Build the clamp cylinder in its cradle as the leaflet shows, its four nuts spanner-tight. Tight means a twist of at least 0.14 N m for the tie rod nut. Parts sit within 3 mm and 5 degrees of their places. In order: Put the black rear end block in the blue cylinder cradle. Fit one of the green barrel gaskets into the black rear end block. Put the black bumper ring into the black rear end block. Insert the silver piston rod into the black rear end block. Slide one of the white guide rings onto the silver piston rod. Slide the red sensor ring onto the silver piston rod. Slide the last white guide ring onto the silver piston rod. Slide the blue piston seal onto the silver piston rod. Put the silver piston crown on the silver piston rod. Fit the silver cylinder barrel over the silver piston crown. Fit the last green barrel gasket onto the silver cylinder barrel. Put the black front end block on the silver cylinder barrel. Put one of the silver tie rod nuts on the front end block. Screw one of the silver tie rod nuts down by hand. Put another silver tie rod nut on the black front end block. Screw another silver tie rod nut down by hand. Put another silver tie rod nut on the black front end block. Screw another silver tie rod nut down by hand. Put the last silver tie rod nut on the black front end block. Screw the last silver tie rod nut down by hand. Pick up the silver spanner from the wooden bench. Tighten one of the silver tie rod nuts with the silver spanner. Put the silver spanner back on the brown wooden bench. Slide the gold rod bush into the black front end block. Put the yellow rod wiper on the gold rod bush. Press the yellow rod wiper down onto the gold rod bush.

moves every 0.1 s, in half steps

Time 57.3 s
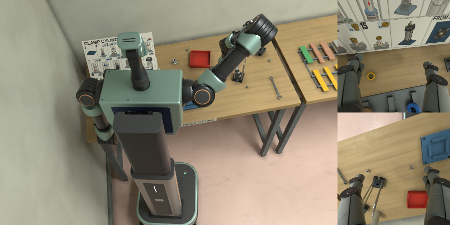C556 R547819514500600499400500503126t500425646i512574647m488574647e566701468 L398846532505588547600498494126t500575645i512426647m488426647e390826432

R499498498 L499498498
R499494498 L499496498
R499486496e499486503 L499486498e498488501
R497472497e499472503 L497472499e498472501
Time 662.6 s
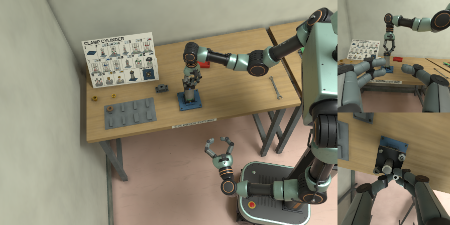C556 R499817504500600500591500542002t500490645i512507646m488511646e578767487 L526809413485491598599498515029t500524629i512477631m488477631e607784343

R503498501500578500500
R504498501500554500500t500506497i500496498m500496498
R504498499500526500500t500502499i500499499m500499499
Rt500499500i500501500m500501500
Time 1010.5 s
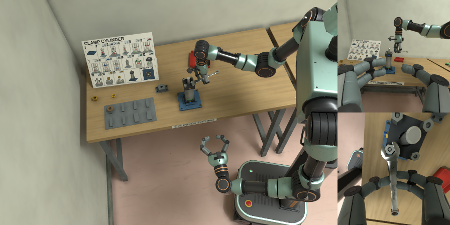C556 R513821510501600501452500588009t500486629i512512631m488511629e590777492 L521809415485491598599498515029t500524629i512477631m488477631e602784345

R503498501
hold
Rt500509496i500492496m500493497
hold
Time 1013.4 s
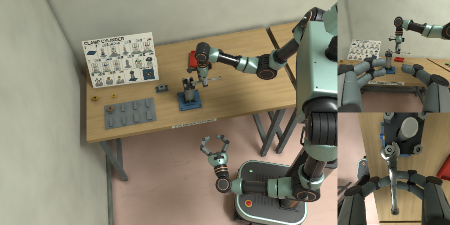C556 R514822506501600500478500598009t500486630i512512631m488511630e591778489 L521809415485491598599498515029t500524629i512477631m488477631e602784345

R505498496500508500500
hold
hold
hold
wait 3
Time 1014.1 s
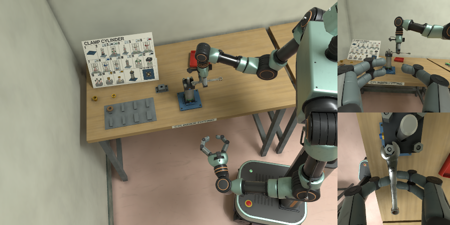C556 R514822506501600500482500598009t500486630i512512631m488511630e591778489 L521809415485491598599498515029t500524629i512477631m488477631e602784345

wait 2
R502498499500504500500
R503498497500508500500
R504498494500512500500
R504498494501512502500
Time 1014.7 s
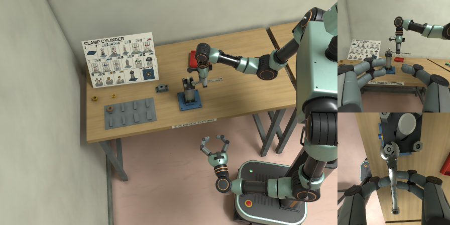C556 R515822505501600500487500599009t500486630i512512631m488511630e591778489 L521809415485491598599498515029t500524629i512477631m488477631e602784345

R504498492501514502500
R504498492500514500500
R502498493500514500500
R500498494500514500500
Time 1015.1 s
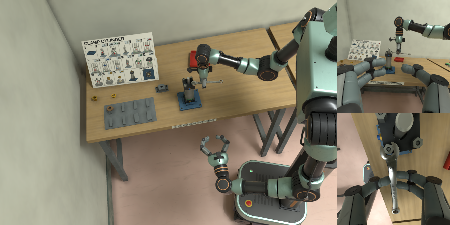C556 R515822504501600500497500600009t500486630i512512631m488512630e591779488 L521809415485491598599498515029t500524629i512477631m488477631e602784345

R502498493500514500500
R501498491500514500500
R501496491500514500500
R502496493500514500500
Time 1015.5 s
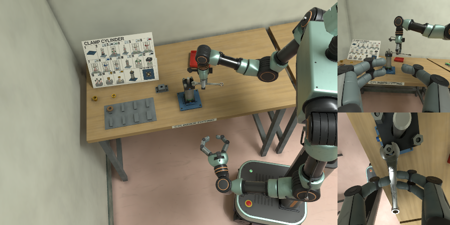C556 R515822503501600500507500600009t500486630i512512631m488512630e591779486 L521809415485491598599498515029t500524629i512477631m488477631e602784346

R500496494500512500500
R500498494500512500500i500491495
R502498493500514500500
R502498493500514500500
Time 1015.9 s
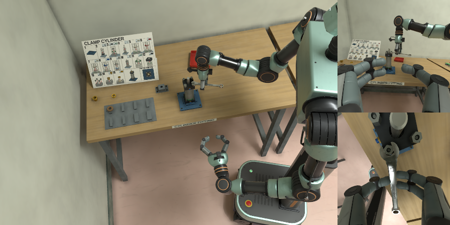C556 R514822501501600500517500599009t500486630i512511631m488512630e591779485 L521809415485491598599498515029t500524629i512477631m488477631e602784346

R504496492500514500500
R502496493500512500500
R502498495500510500500
R503498497500506500500
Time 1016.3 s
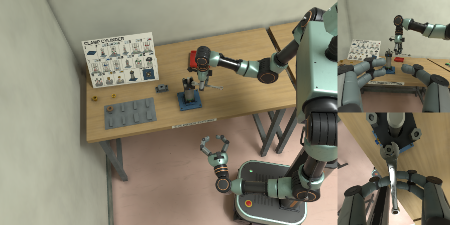C556 R514822500501600500525500597009t500486630i512512631m488512630e591779484 L521809415485491598599498515029t500524629i512477631m488477631e602784346

hold
hold
hold
hold
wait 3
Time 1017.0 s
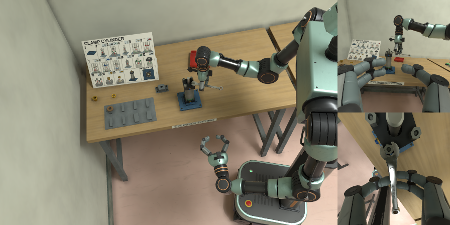C556 R514822500501600500526500596009t500486630i512512631m488512630e591779484 L521809415485491598599498515029t500524629i512477631m488477631e602784345

R502498499501502502500
R501498497501504502500
R501498496500508500500
R500498494500512500500
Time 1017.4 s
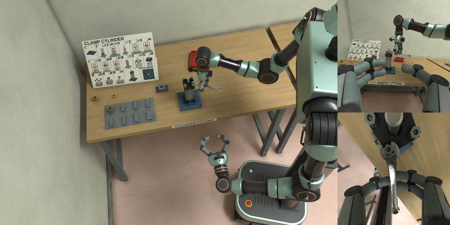C556 R514822500501600500530500595009t500486630i512511631m488512630e591779484 L521809415485491598599498515029t500524629i512477631m488477631e602784345

R500498494500516500500
R499496492500516500500
R499496492500514500500
R499496492500514500500
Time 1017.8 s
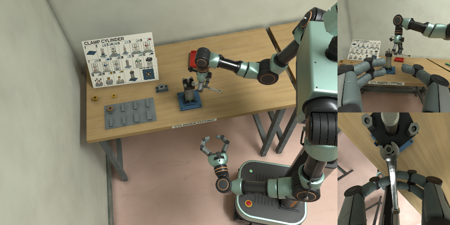C556 R513822498501600500541500591009t500486630i512512631m488512630e590779482 L521809415485491598599498515029t500524629i512477631m488477631e602784345

R500498494500514500500
R498498494500514500500
R498498494500516500500
R497496492501516502500
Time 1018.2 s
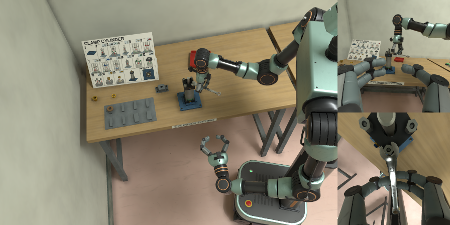C556 R513822497501600500549500587009t500486630i512511631m488512630e590778481 L521809415485491598599498515029t500524629i512477631m488477631e602784346

R497496492501514502500
R498496494500514500500
R498498494500514500500
R498498494500514500500
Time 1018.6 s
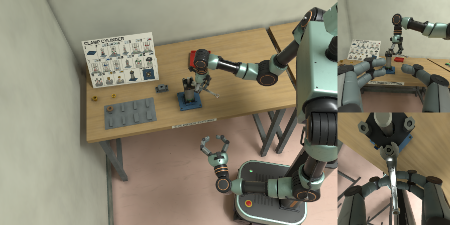C556 R512822496501600500559500581009t500486630i512511631m488512630e589778480 L521809415485491598599498515029t500524629i512477631m488477631e602784346

R500498494498514501500
R498498494498516501500
R498500494500514500500
R499500496500510500500
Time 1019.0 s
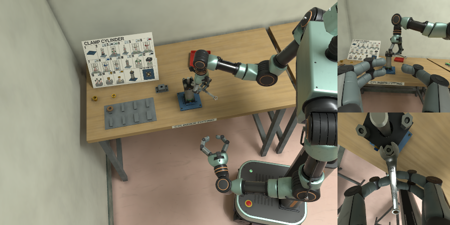C556 R511822495501600499567500574009t500486630i512511631m488512630e589778480 L521809415485491598599498515029t500524629i512477631m488477631e602784346

R499498498500506500500
hold
hold
R503498501
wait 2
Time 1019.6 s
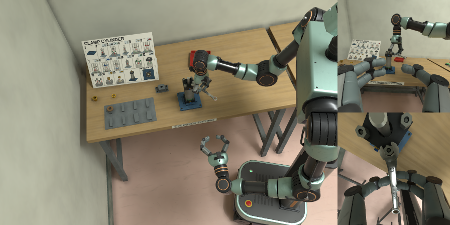C556 R511822495501600499569500573009t500486630i512511631m488512630e588778480 L521809415485491598599498515029t500524629i512477631m488477631e602784346

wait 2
R502498499500502500500
R501498497500506500500
R499498496500508500500
R498496494500512500500
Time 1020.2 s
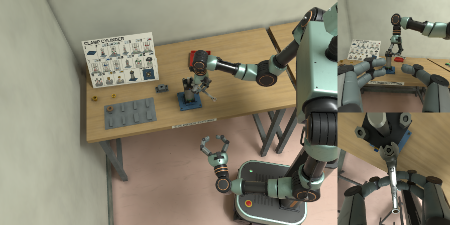C556 R510822494501600499572500570009t500486630i512511631m488512630e588778479 L521809415485491598599498515029t500524629i512477631m488477631e602784346

R498496494500514500500
R498496494501516502500
R498498494501514502500
R498498494500514500500
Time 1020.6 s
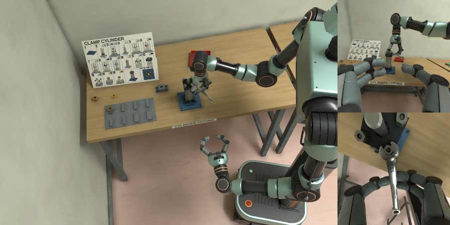C556 R510822493500600499579500562009t500486630i512511631m488512630e588777478 L521809415485491598599498515029t500524629i512477631m488477631e602784346

R495498493500514500500
R495498493500516500500
R495498493500516500500
R497496492500516500500
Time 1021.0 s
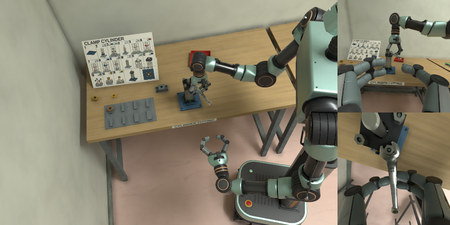C556 R508822492501600499585500552009t500486630i512512631m488512630e586777478 L521809415485491598599498515029t500524629i512477631m488477631e602784345

R498496494500514500500
R498496494500514500500
R497498497500514500500
R499498496500510500500
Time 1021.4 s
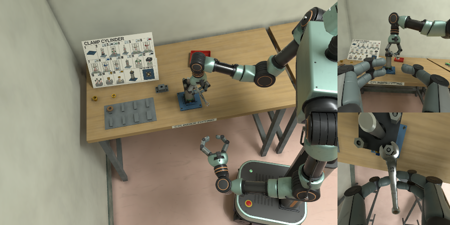C556 R507822492501600499590500543009t500486630i512511631m488512630e585776477 L521809415485491598599498515029t500524629i512477631m488477631e602784345

R499498498500506500500
hold
hold
Ri500491494m500493497
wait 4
